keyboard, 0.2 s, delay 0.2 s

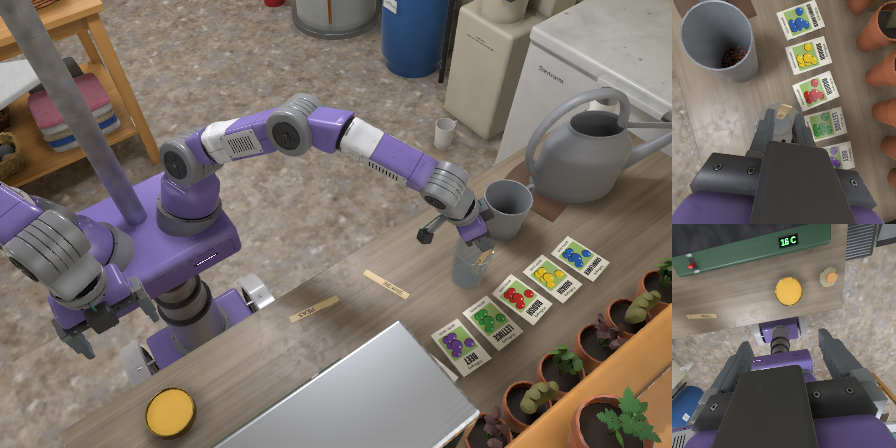R -367 710 347, 0 100 0, -82 0 -57, 94. L 270 882 623, 48 87 9, 20 0 -98, 28. Camera 1029, -4 79 61, 100 4 0

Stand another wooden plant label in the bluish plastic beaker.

L> a42 f7 s7 k1 q2 j3 z16
